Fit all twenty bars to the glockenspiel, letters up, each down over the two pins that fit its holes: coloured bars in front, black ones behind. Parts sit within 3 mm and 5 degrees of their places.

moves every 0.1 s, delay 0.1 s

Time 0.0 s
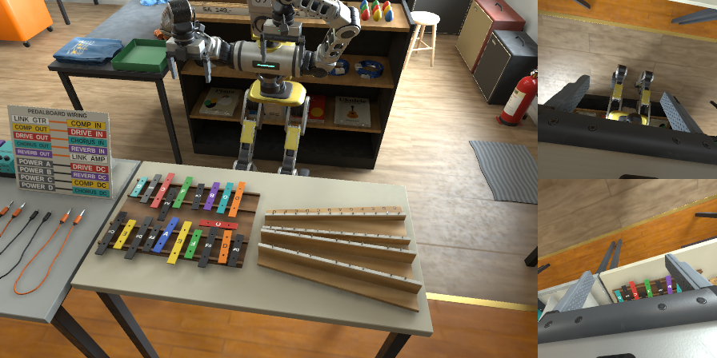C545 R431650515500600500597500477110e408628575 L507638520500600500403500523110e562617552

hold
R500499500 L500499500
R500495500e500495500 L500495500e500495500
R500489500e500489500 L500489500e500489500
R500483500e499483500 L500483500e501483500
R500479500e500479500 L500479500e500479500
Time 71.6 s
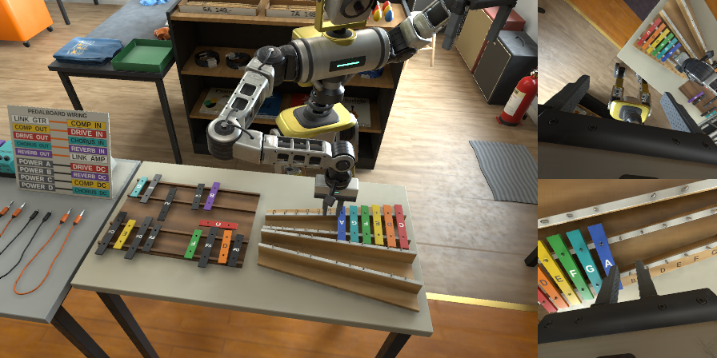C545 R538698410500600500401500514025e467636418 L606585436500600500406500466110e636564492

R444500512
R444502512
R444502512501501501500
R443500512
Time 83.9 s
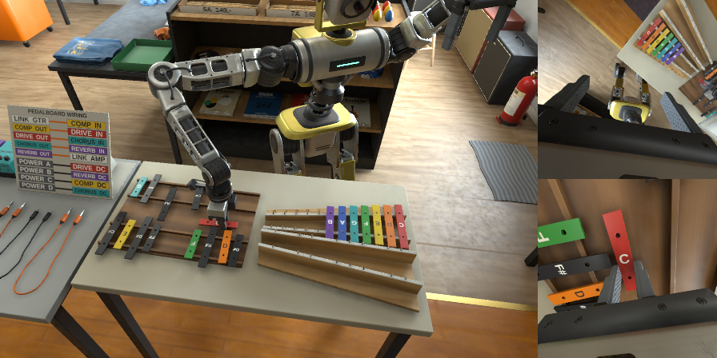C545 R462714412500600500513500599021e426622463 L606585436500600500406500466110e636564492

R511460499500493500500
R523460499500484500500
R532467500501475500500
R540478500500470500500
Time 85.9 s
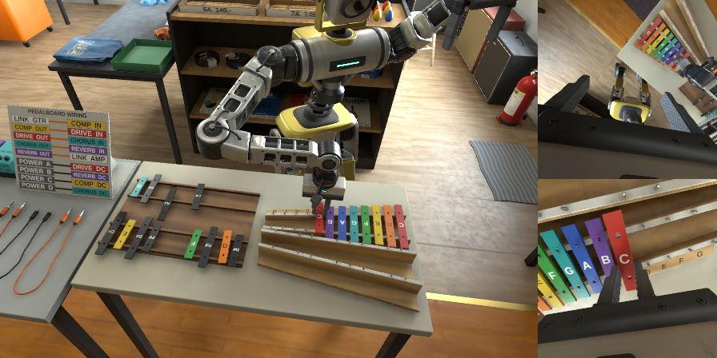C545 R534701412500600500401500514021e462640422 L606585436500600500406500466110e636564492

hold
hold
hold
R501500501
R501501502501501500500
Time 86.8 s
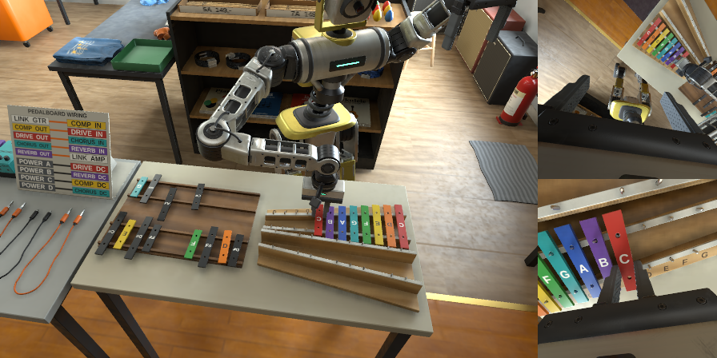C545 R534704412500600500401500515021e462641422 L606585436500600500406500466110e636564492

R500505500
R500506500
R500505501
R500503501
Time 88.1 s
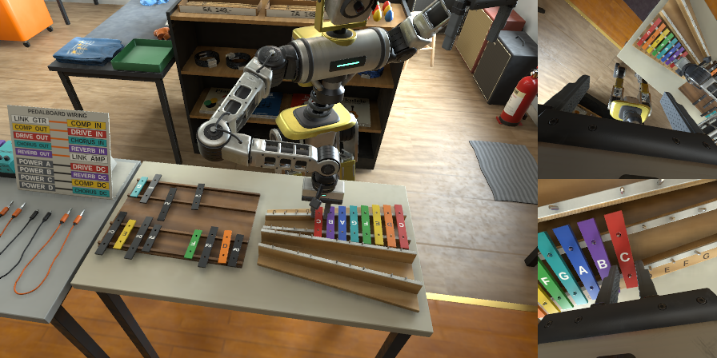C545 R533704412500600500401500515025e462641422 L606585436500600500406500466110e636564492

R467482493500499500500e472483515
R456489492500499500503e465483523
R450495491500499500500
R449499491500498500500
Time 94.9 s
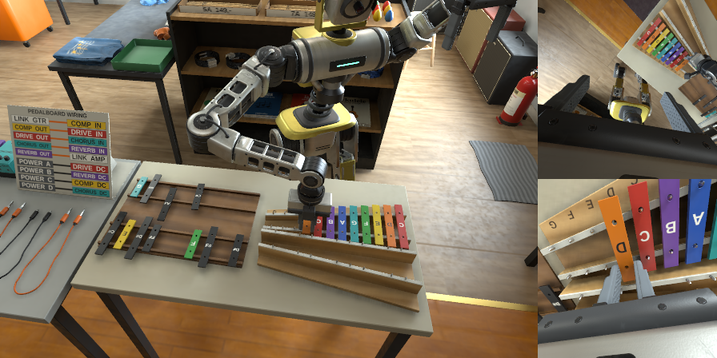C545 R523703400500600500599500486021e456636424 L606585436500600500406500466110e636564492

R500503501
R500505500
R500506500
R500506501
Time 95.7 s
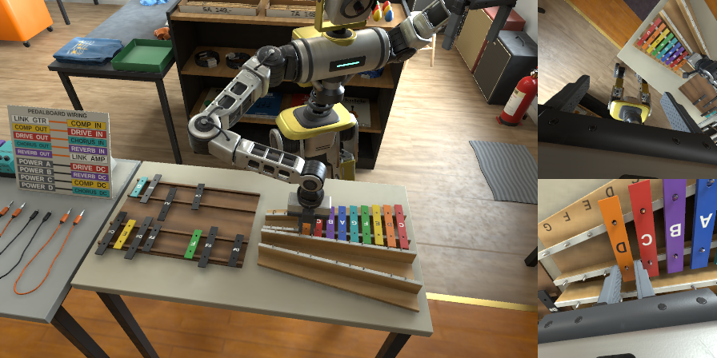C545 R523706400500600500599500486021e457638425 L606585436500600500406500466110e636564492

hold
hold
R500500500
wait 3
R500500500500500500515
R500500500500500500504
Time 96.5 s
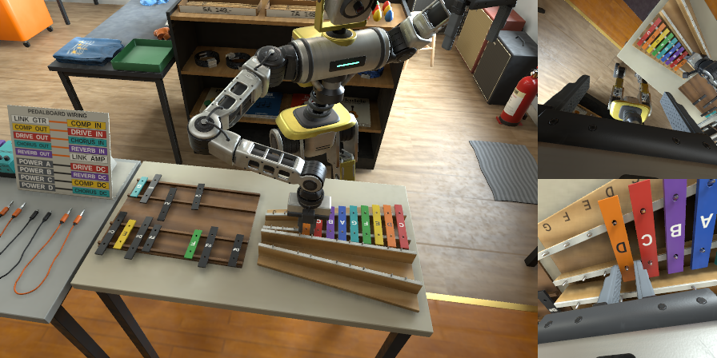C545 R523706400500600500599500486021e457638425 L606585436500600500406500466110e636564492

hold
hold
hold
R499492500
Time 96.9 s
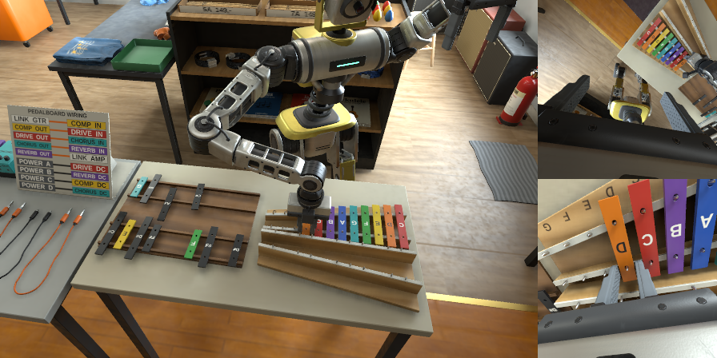C545 R523706400500600500599500486025e457638425 L606585436500600500406500466110e636564492

R498483500
R490476499500501500500
R480474500500502500507
R464478501500508500500
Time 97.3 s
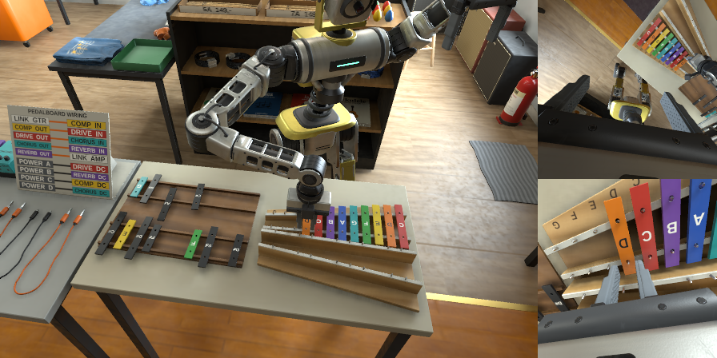C545 R522700400500600500599500485025e455635425 L606585436500600500406500466110e636564492

R451486503500516500500
R446493502500525500500
R448497502500531500500
R453499501500534500500
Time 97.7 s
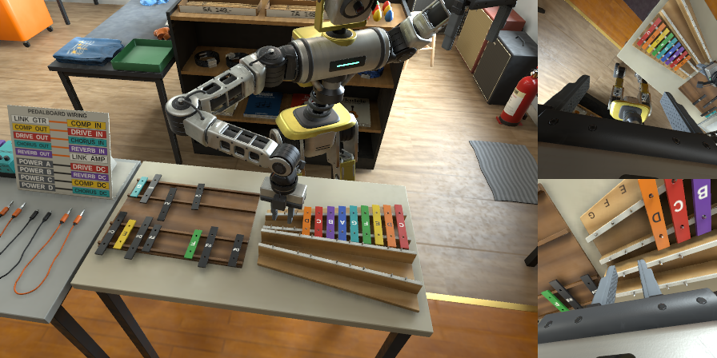C545 R503694401500600500593500464032e441630437 L606585436500600500406500466110e636564492

R456500501501536500500
R457501500501537500500
R458502500500536500500
R458501500500536501500
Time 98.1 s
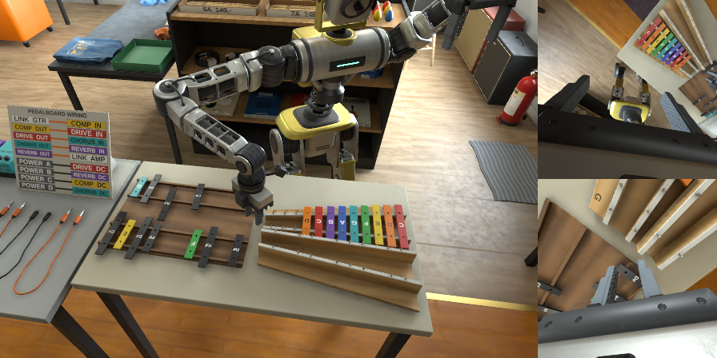C545 R484693401501600500563500422032e432626450 L606585436500600500406500466110e636564492

R458499499500536500500
R457499500500536500500
R457499501500536500500
R457500501500536500500
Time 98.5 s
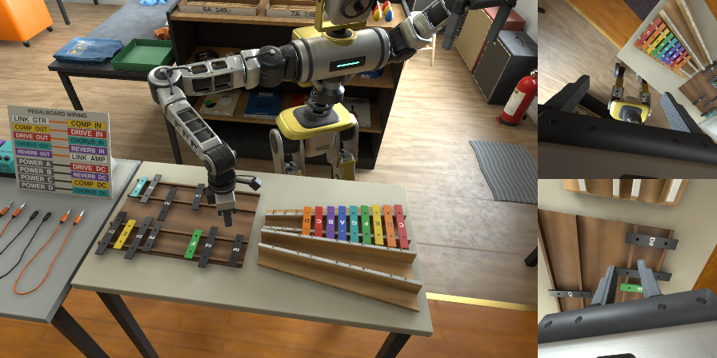C545 R466693400500600500514500401032e427623460 L606585436500600500406500466110e636564492

R457500502500536500500
R457500502500535501500e495497516
R456500501500535501500e497499513
R457500500500536500500e498499509
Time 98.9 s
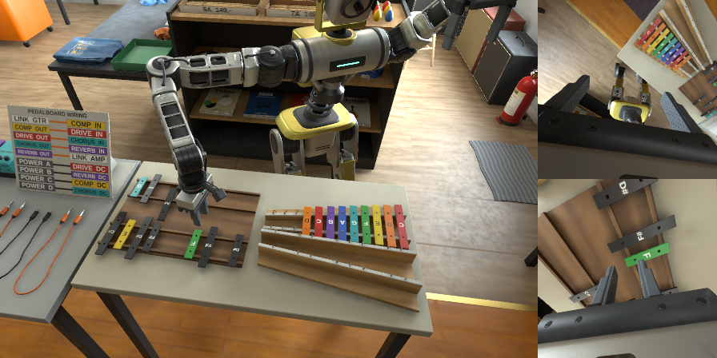C545 R447693401500600500462500408032e425620467 L606585436500600500406500466110e636564492

R457501501500536500500e498499508
R459501502500536500500
R460500501500536500500
R460500501500536500500
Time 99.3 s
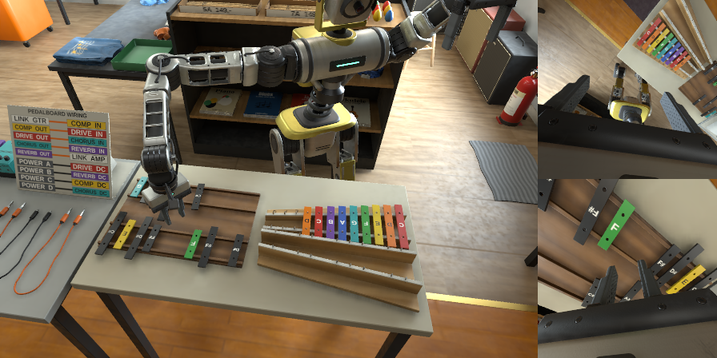C545 R429694401500600500420500440032e424620471 L606585436500600500406500466110e636564492

R458500500500535501500
R454501501500534501500
R450503501500532500500
R449512501500525500500
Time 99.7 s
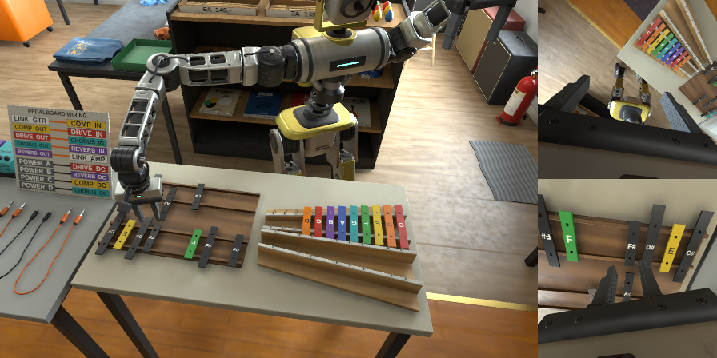C545 R411694401500600500401500488032e424620470 L606585436500600500406500466110e636564492

R454522501500517501500
R467529500500509501500
R482530500
R493525500
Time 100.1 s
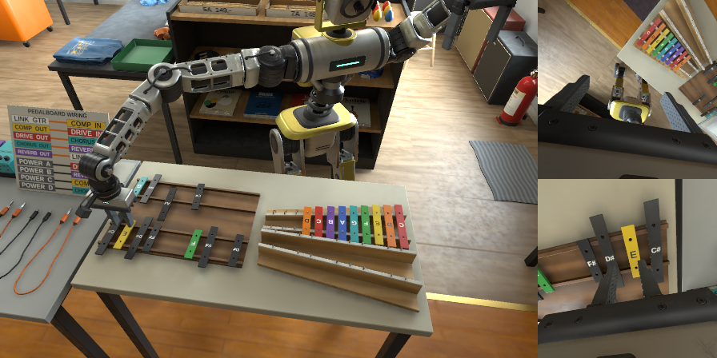C545 R392702402501600500401501517032e427624460 L606585436500600500406500466110e636564492

R497517500
R499508500
hold
R500500500
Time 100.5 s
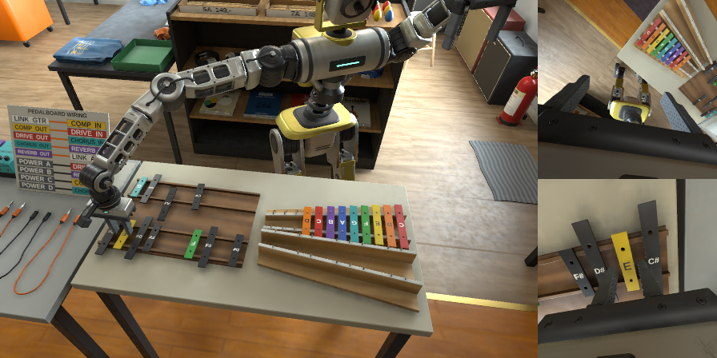C545 R390709401500600500401500517032e429626456 L606585436500600500406500466110e636564492

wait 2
R500503501
R500506501
R500508501
R500508500
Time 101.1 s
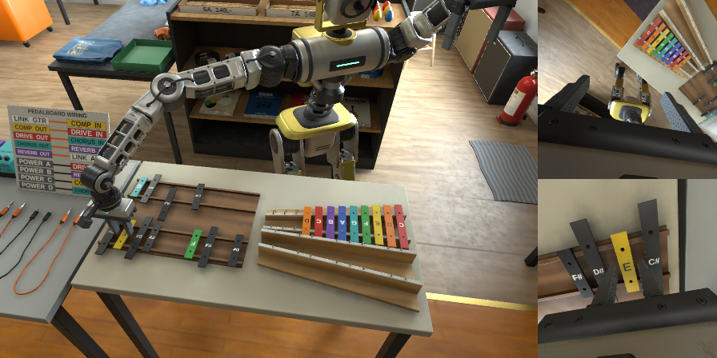C545 R390711402500600500401500517032e429627456 L606585436500600500406500466110e636564492

R500507500
R501504500
hold
R500500500
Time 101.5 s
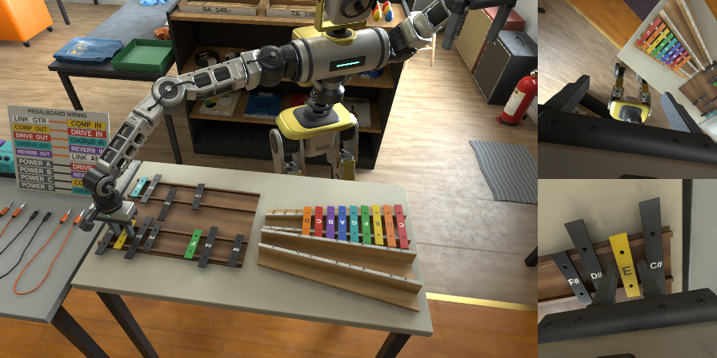C545 R390713402500600500401500516032e429628454 L606585436500600500406500466110e636564492

hold
R500500500500500500468
R500500500
hold
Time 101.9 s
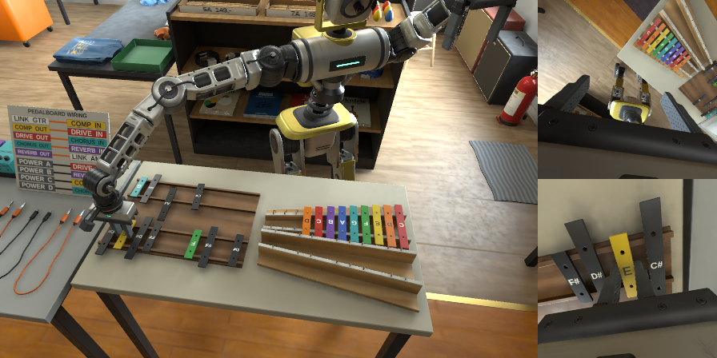C545 R390713402500600500401500517021e429628454 L606585436500600500406500466110e636564492

hold
R500496500
R500488500
R502476500
R508464501
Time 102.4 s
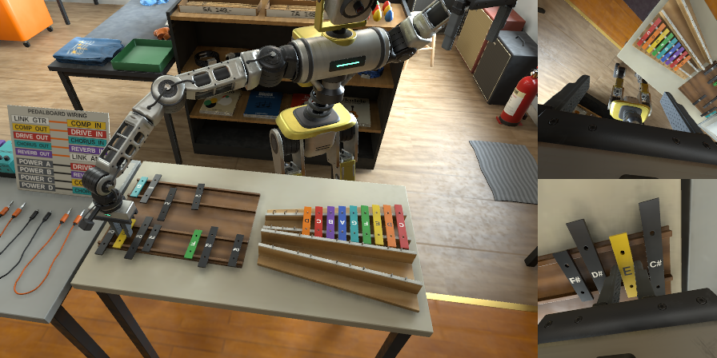C545 R390711402500600500401500517021e429627455 L606585436500600500406500466110e636564492

R518459502
R533463502e490488531
R546474502
R554486502500499499500
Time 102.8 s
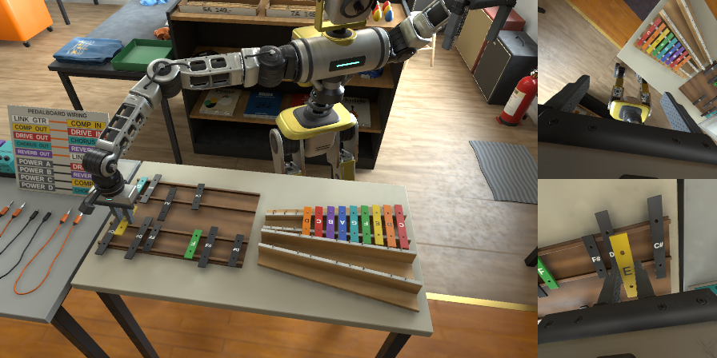C545 R398696402499600500401500517021e425621467 L606585436500600500406500466110e636564492

R557495503
R558499503
R559501502
R559501502e500503497
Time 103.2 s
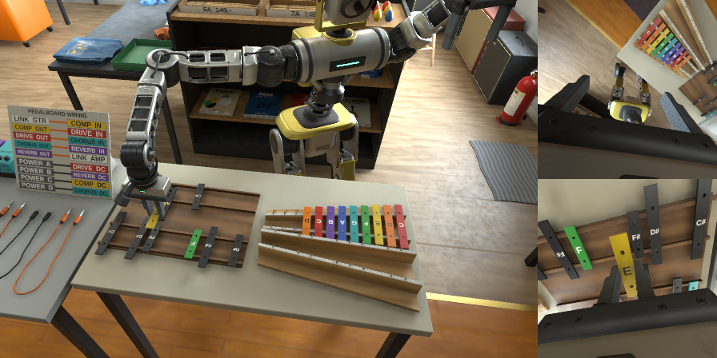C545 R421692404499600499401500516021e423618474 L606585436500600500406500466110e636564492

R558501502
R556501502500499500500
R555501503
R556500503
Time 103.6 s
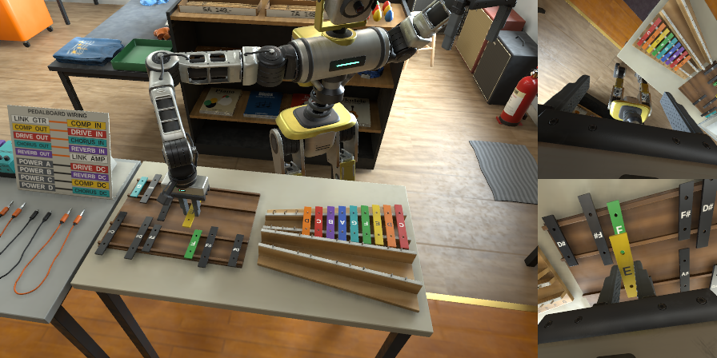C545 R446692405499600499401500515021e424619471 L606585436500600500406500466110e636564492

R557499503
R557500503
R557500503
R557499503501499499500
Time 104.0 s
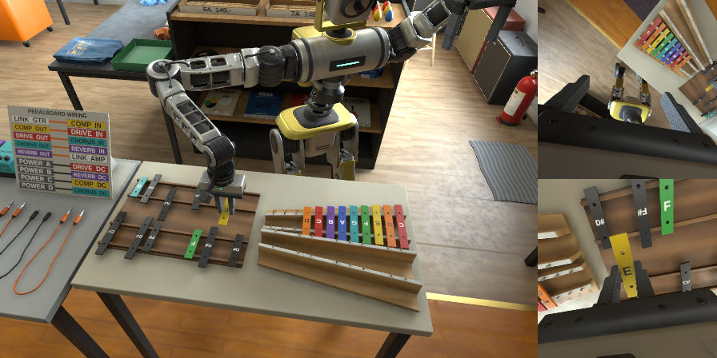C545 R470692406499600499401499515021e426622462 L606585436500600500406500466110e636564492

R557499503
R556500503
R556503503e525512460
R554508503
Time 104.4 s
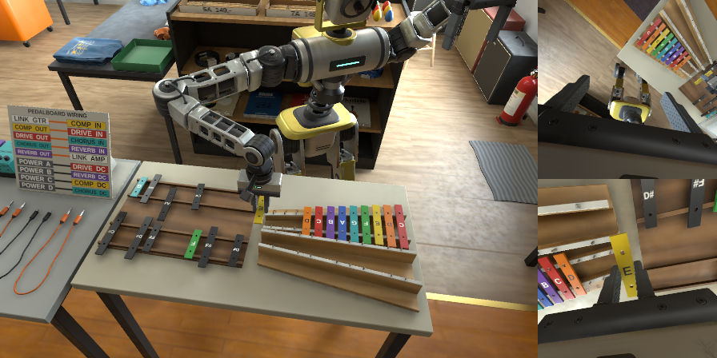C545 R494692408500600500401500514021e434628447 L606585436500600500406500466110e636564492

R547514502
R534521502500500500500
R520522501
R509518500
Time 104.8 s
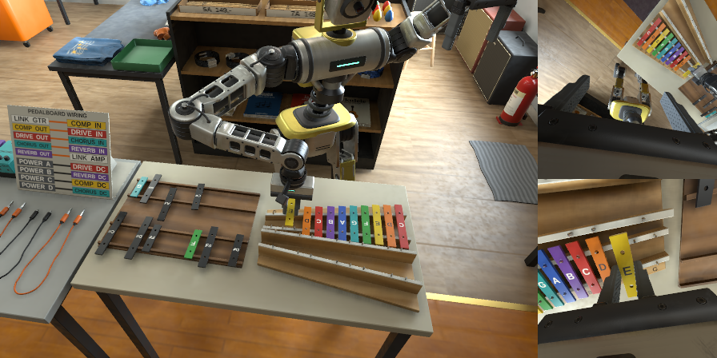C545 R513698409500600500401500514021e446633432 L606585436500600500406500466110e636564492

R503511500
R500505500
hold
hold
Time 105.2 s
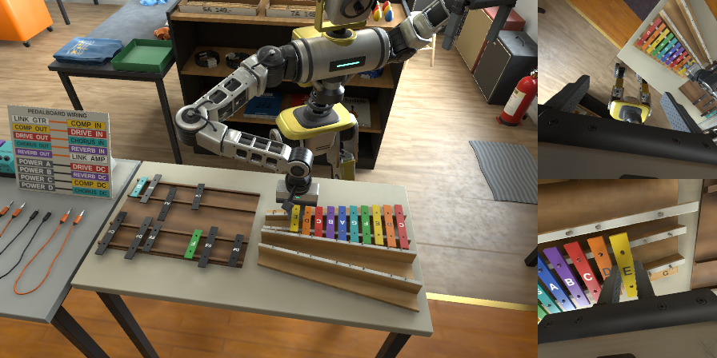C545 R516703409500600500401500514021e448636431 L606585436500600500406500466110e636564492

hold
R500500500
R500501499
R501503499
R501505499
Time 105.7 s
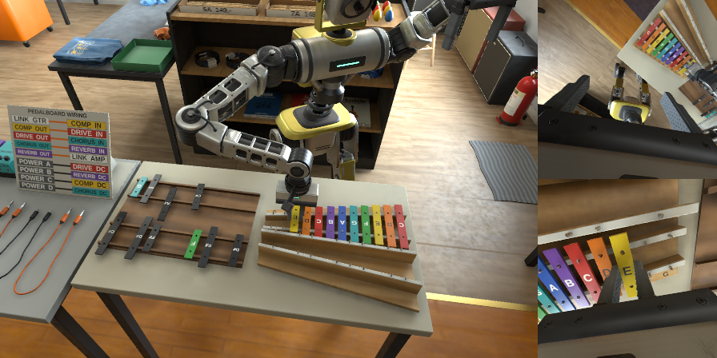C545 R516704409500600500401500514021e448636431 L606585436500600500406500466110e636564492

R500505500
R500505500
R500506500
R500506500
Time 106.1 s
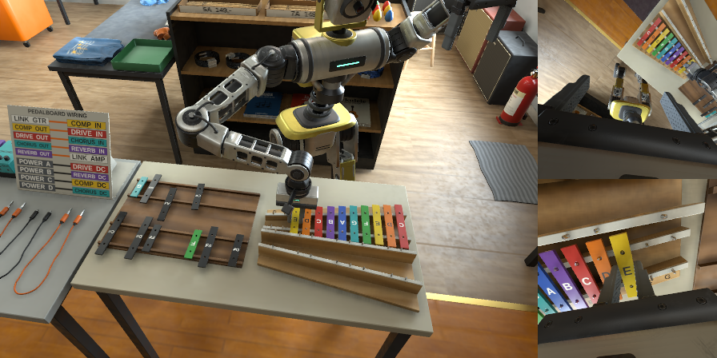C545 R516706409500600500401500514021e448637431 L606585436500600500406500466110e636564492

R500504500
R500502500
hold
hold
R500500500
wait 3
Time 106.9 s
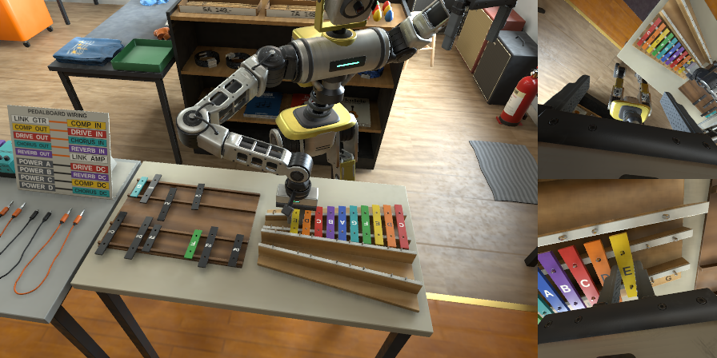C545 R516707409500600500401500514021e449637431 L606585436500600500406500466110e636564492

R500500500500500500514
R500500500500500500504
hold
hold
R500497499
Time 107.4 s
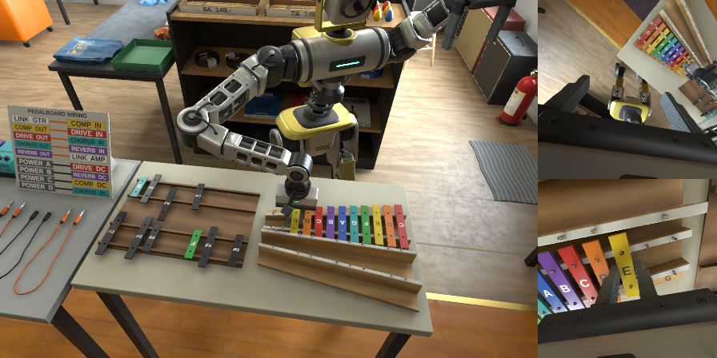C545 R516707409500600500401500514025e448637431 L606585436500600500406500466110e636564492

R500490500
R497482499
R488475497
R475474495500500500507
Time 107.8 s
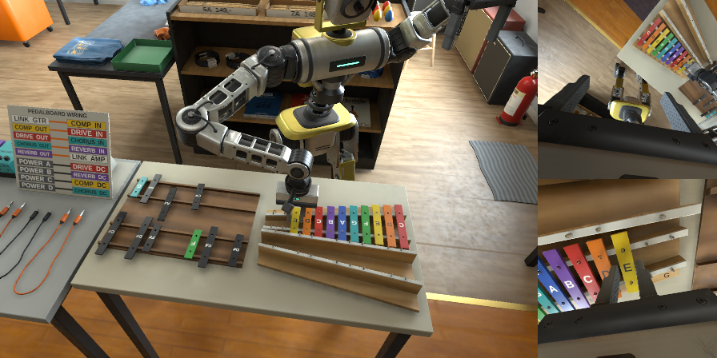C545 R515703409500600500401500514025e448636431 L606585436500600500406500466110e636564492

R461480492
R451488490
R447495489500501500500
R446499489
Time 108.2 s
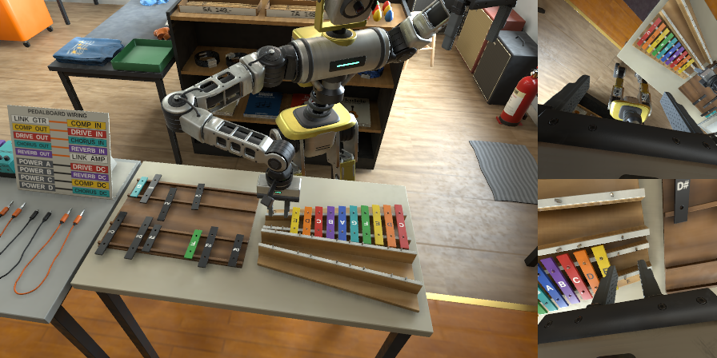C545 R500694405500600500401500514032e438630440 L606585436500600500406500466110e636564492

R446499489
R445499489
R444500490500501500500
R445501490
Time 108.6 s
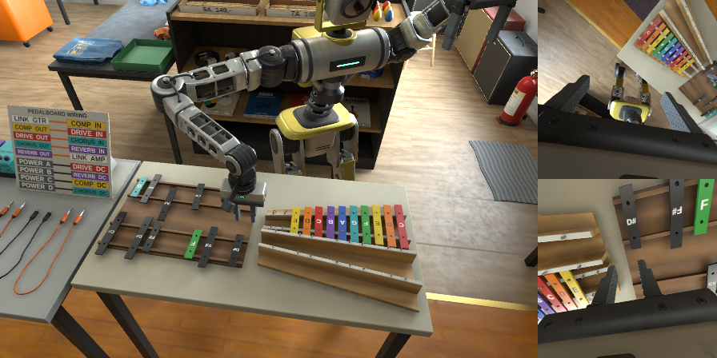C545 R477694400500600500401500515032e430625453 L606585436500600500406500466110e636564492

R445503489
R447508489500501501500
R452516490
R461523492
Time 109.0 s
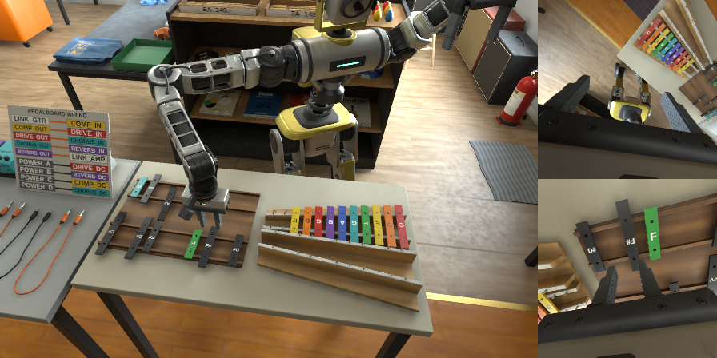C545 R454695395500600500401500516032e427623460 L606585436500600500406500466110e636564492

R475528494
R488527497
R496521500
R500512500
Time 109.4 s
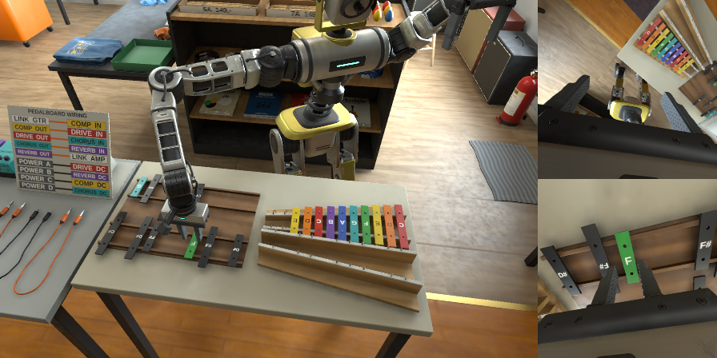C545 R442706393500600500401500516032e428624458 L606585436500600500406500466110e636564492

R501506500
hold
hold
hold
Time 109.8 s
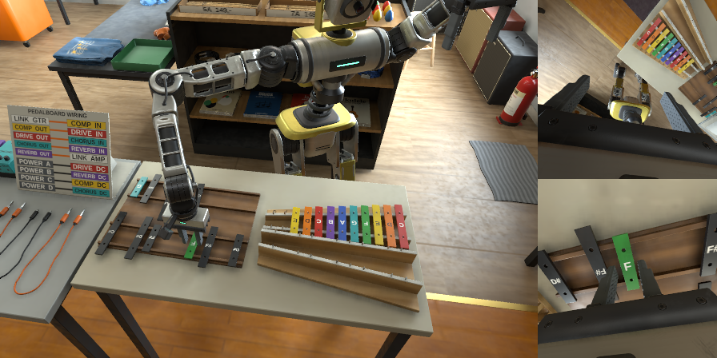C545 R442710393500600500401500516032e428625457 L606585436500600500406500466110e636564492

R499502500
R499505500
R499507501
R500507501
R500505500
